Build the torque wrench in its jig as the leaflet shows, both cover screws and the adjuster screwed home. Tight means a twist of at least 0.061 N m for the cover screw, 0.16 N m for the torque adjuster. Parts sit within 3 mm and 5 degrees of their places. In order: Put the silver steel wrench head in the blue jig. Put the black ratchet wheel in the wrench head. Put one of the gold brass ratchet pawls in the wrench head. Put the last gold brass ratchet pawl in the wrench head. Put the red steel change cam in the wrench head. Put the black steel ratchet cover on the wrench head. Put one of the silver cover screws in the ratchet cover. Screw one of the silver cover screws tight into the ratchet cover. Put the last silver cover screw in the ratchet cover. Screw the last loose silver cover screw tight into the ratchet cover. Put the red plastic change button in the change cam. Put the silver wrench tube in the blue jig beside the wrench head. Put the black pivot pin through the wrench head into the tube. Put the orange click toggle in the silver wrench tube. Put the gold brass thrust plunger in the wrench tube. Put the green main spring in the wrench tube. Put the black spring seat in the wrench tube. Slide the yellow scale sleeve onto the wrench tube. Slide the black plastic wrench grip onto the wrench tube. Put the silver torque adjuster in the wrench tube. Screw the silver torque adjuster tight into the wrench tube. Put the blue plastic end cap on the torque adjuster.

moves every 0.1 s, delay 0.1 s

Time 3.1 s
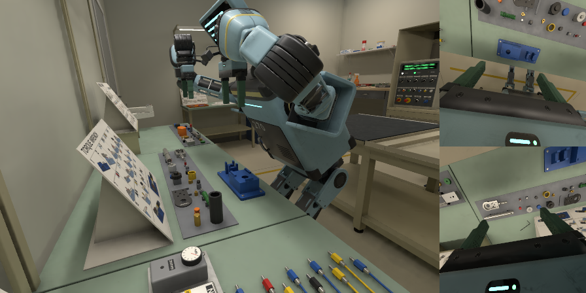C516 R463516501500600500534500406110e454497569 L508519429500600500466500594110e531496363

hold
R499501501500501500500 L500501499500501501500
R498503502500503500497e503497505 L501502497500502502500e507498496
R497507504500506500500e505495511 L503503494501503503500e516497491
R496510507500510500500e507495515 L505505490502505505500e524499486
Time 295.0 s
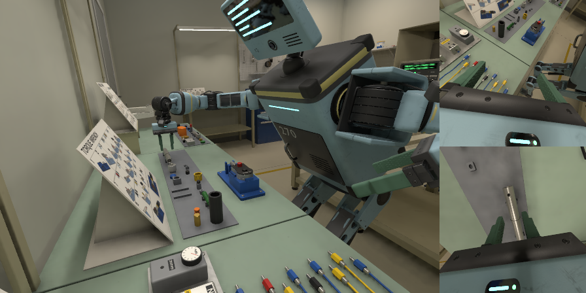C516 R430576510499600500406499466038e487527562 L561544341443558558572500570110e661530340

R497507511e503498504
R496509513
R495509514
R495512514
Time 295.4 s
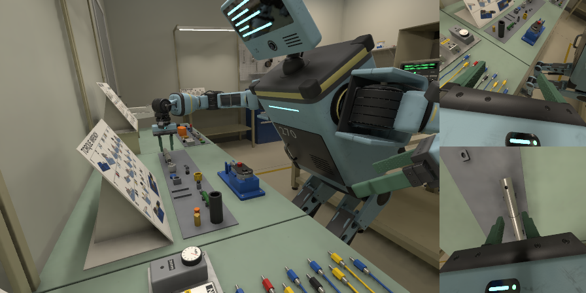C516 R428579514499600500406499466038e488527563 L561544341443558558572500570110e660531340

R496514511
R498515506
R499514502
R499509500
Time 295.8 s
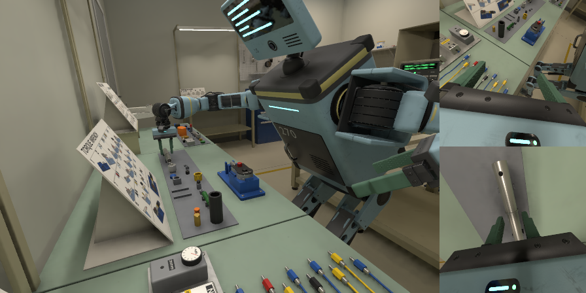C516 R427585519500600500406500466038e489528564 L561544341443558558572500570110e660531340

R500506499
R500505500
R500505500
R500504500
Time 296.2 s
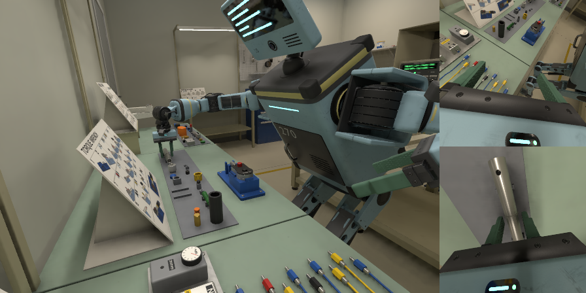C516 R426589519499600500406500466038e489529564 L561544341443558558572500570110e660531340

hold
R500501500
hold
hold
hold
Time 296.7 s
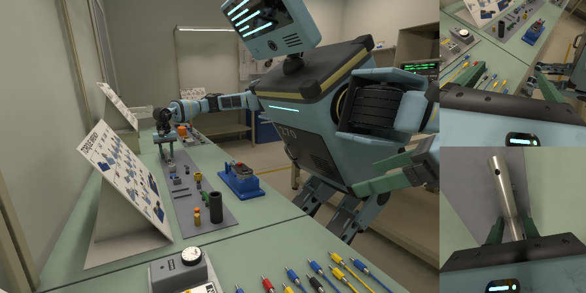C516 R426590519499600500406499466038e489530564 L561544341443558558572500570110e660531340

R500500500500500500462
hold
hold
hold
hold
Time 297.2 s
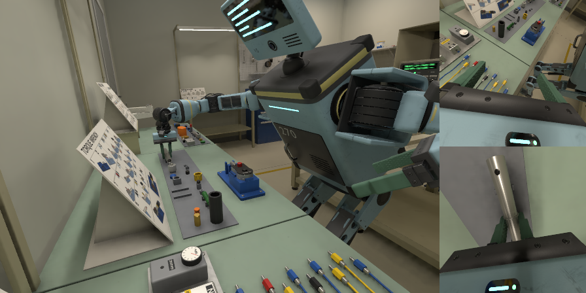C516 R426590519499600500406499466024e489530564 L561544341443558558572500570110e660531340

hold
R500498500
R500495500
R500491500
R500488500
R500488500
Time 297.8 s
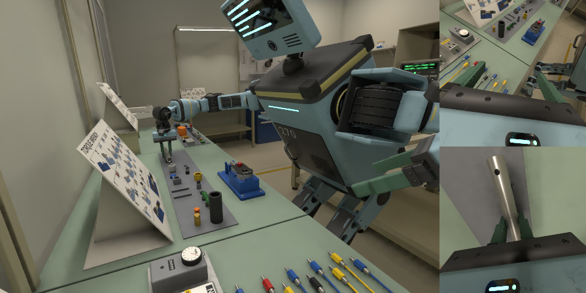C516 R426588519499600500406500466024e489529564 L561544341443558558572500570110e660531340

R501488499
R503483498
R506478496
R513475493
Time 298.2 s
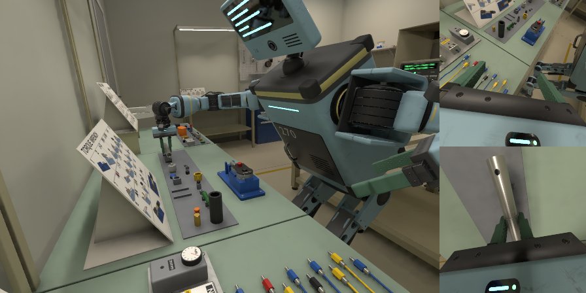C516 R427581518499600500406499466024e489528565 L561544341443558558572500570110e660531340

R521476490
R525480488
R527486485
R528492482500500499500
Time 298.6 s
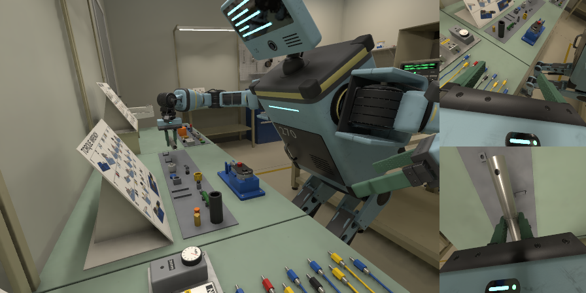C516 R437572514499600500406499466024e492525567 L561544341443558558572500570110e660531340

R529496480
R530498480500499499500e502497502
R530499481e501496501
R529499482500500499500
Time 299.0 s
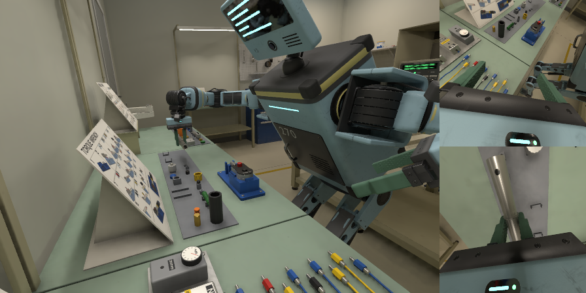C516 R450571506500600501406500465024e493524569 L561544341443558558572500570110e660531340

R529499482500500498500
R528498481
R528499480500500499500
R529499480
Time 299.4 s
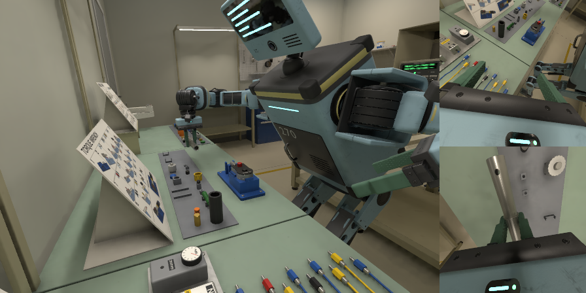C516 R463570498501600501406501465024e493524569 L561544341443558558572500570110e660531340

R529499481500500499500
R530498481
R530498480500500499500
R530500480e489498487
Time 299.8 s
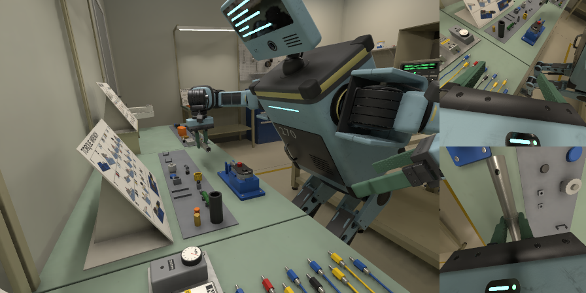C516 R477570490502600501406502465024e490525565 L561544341443558558572500570110e660531340

R530502482
R530504483
R529507485
R524509487
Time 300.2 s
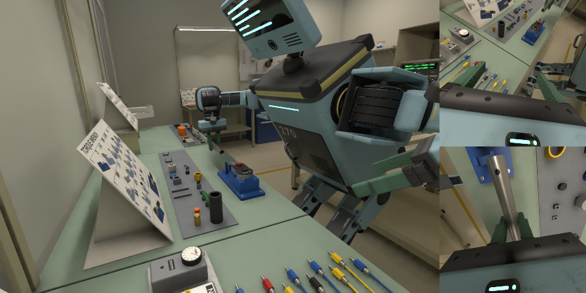C516 R490572482502600501406502465024e485525559 L561544341443558559572500570110e661530340

R518511490
R510511495
R504509499
R500505501
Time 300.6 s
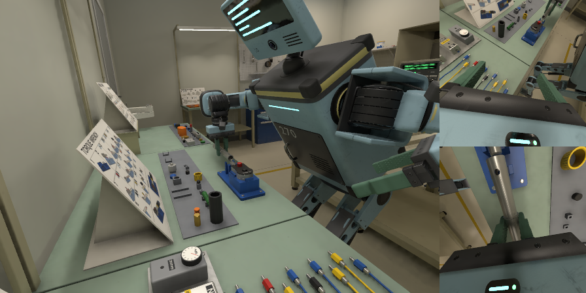C516 R497577479503600501406503465024e482528554 L561544341443558558572500570110e661530340

R499503501
R499502500
R500502500
hold
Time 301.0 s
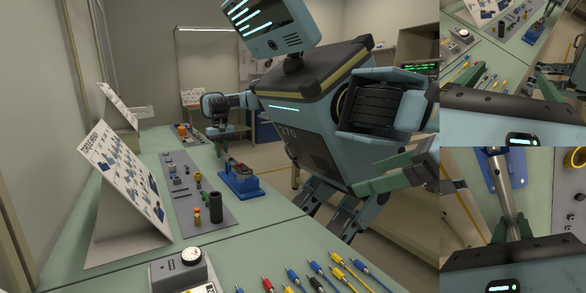C516 R497579479503600501406503465024e482529555 L561544341443558558572500570110e661530340

hold
hold
R500500500501500499500
R500502500
R500503500
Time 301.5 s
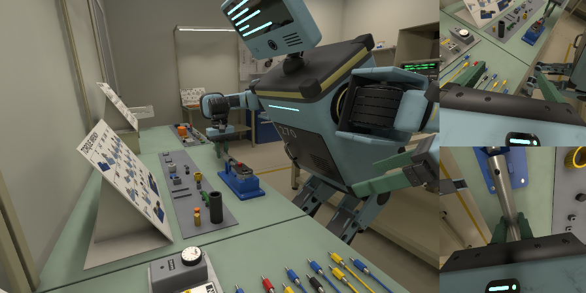C516 R497579480503600502406504465024e482530555 L561544341443558558572500570110e661530340

R500502500
R500502499
R501501498
R501500497
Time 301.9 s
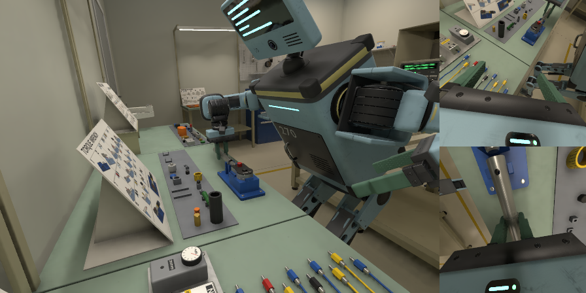C516 R497581479503600502406504465024e482530554 L561544341443558558572500570110e661530340

R501500497
R501499497
R502499496
R502499495e496497495
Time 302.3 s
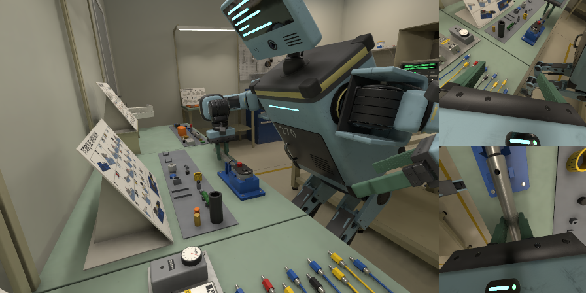C516 R498581478503600502406504465024e481531553 L561544341443558558572500570110e661530340

R501499496
R501499497
hold
hold
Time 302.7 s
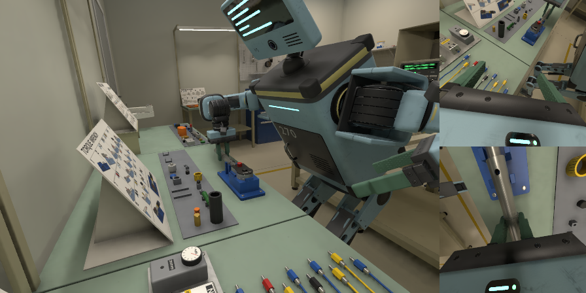C516 R498581476503600502406504465024e480530551 L561544341443558558572500570110e661530340

hold
R500499498
R501499496
R501499495
R502500494
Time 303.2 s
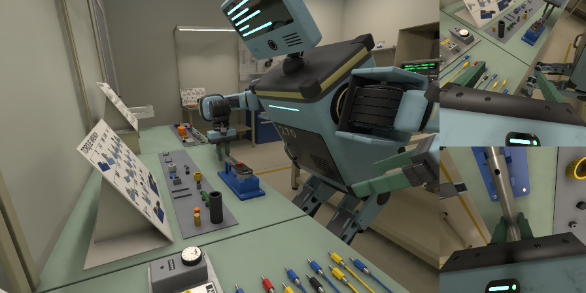C516 R499581475503600502406504465024e479531550 L561544341443558558572500570110e661530340

R503499492
R503499492
R502499492
R503499491
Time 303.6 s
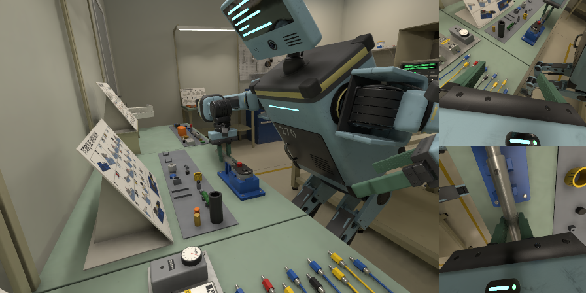C516 R500581472503600502406504465024e478531546 L561544341443558558572500570110e661530340

R503498491
R503498492
R502499493
R502499493
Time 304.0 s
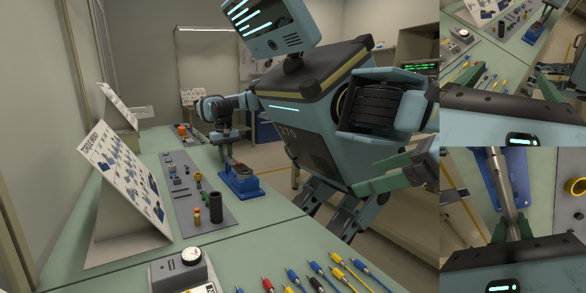C516 R501581468503600502406504465024e476532541 L561544341443558558572500570110e661530340

R502499494
R501499496
R501499498
R501499498
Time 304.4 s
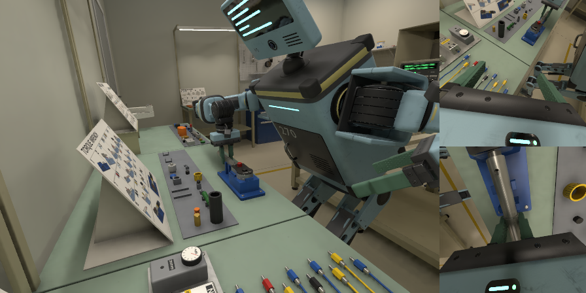C516 R502581466503600502406504465024e475532538 L561544341443558558572500570110e661530340

hold
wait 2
R500499499
hold
R501499498
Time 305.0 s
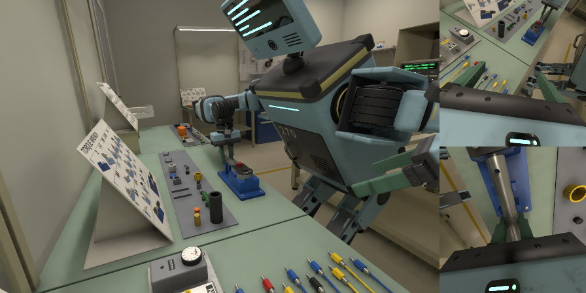C516 R502581466503600502406504465024e474532537 L561544341443558558572500570110e661530340

R501499498
R501499498
R501500498
R502500497
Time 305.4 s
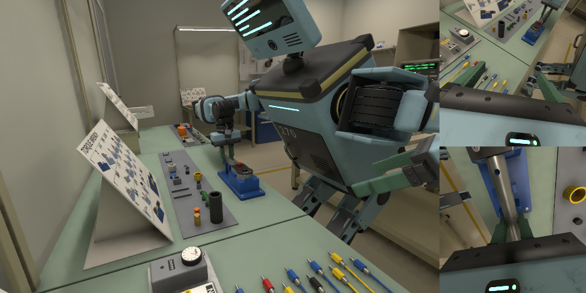C516 R502581465503600502406504466024e474532536 L561544341443558558572500570110e661530340

hold
R502499497
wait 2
R502499498
R501499499
R501499500
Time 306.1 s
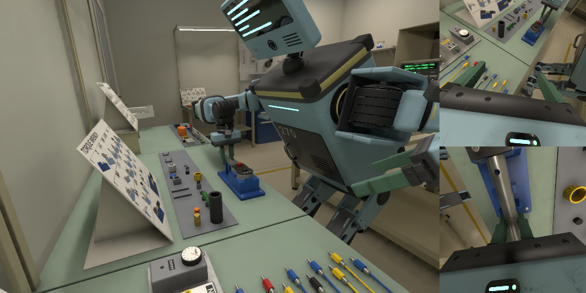C516 R502581465503600502406504466024e474533536 L561544341443558558572500570110e661530340

R500500501
R500499502
R500499502
R500499501500499500500
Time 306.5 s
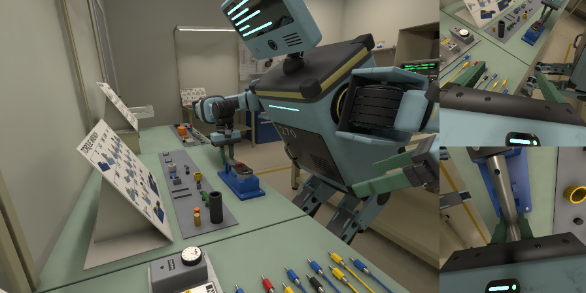C516 R502581466503600502406504466024e474533537 L561544341443558558572500570110e661530340

hold
hold
R501499499
R501499498
R501499497
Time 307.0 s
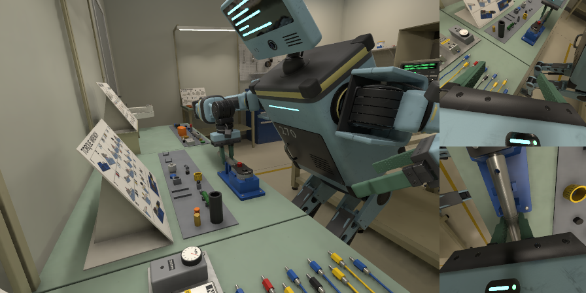C516 R502581466503600502406504465024e474533537 L561544341443558558572500570110e661530340

R501499497
R502499496
R502499495
R503499494
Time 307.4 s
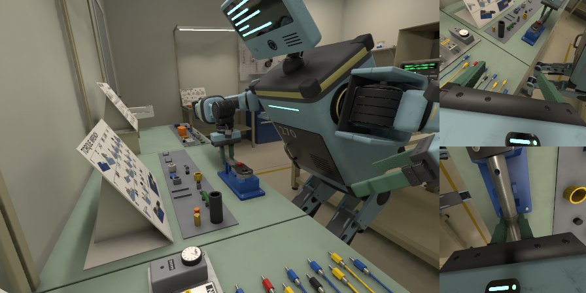C516 R502581465503600502406504465024e474533536 L561544341443558558572500570110e660530340

R503499493e497498495
R503499493e497497496
hold
R502499494
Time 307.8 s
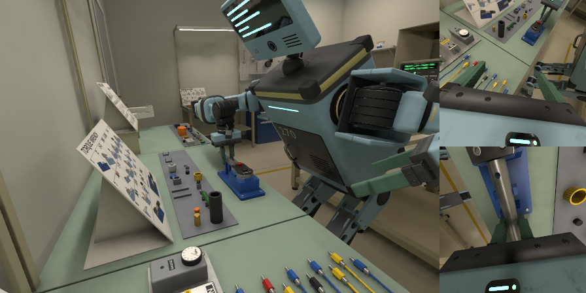C516 R503581464503600503406504466024e473532534 L561544341443558558572500570110e660531340

hold
hold
R501499496
R501499497
R500499499
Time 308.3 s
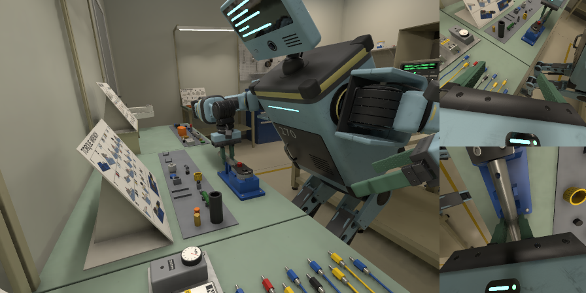C516 R503581464503600503406504465024e473532534 L561544341443558558572500570110e660531340

R500499500
R499499501
R499499502
hold
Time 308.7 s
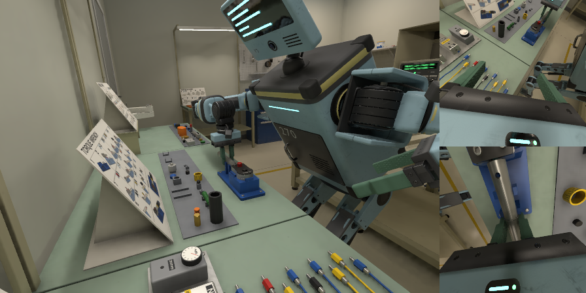C516 R502581465503600502406504465024e474532536 L561544341443558558572500570110e661531340

hold
hold
R500498499500500499500
R501498499500500498500
R501499498
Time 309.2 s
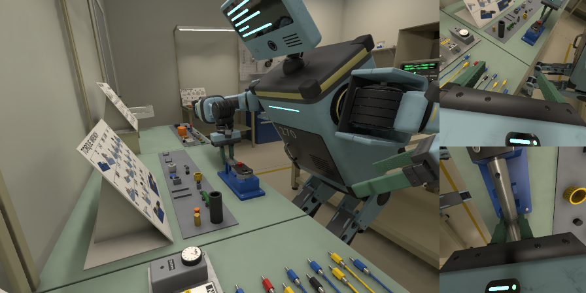C516 R502581465504600502406505465024e474532536 L561544341443558558572500570110e660531340

R501499498
hold
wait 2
R500499500
R500500500500500500515
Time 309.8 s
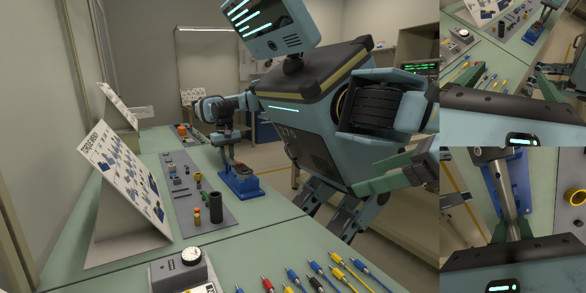C516 R503581464505600502406505465024e474532536 L561544341443558558572500570110e660531340

R500500500500500500508
hold
hold
hold
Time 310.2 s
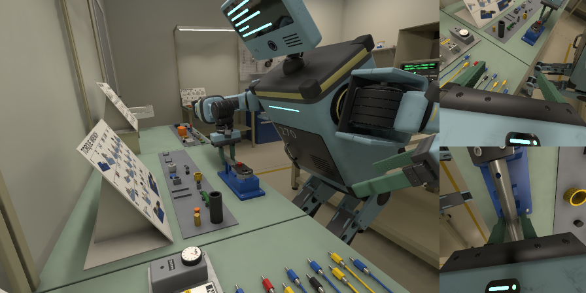C516 R503581464505600502407505465032e474532536 L561544341443558558572500570110e660531340

R500497500
R500494500
R499490500
R499486500
R500483500
